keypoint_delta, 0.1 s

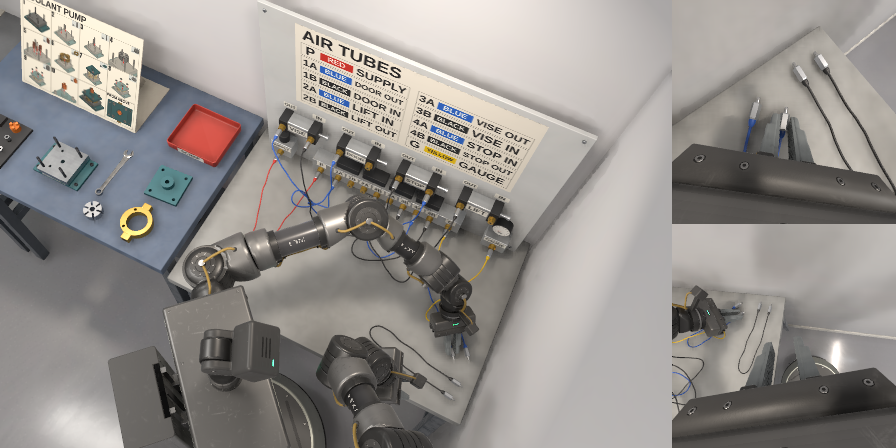R 214 1413 296, 47 88 -6, -12 0 -99, 28. L 387 1667 453, 12 84 -53, -97 0 -22, 12. Base. Camera 1692, 4 90 44, 100 -5 0

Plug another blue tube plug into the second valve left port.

R499500500 L465470502525500505500500504 B500500500
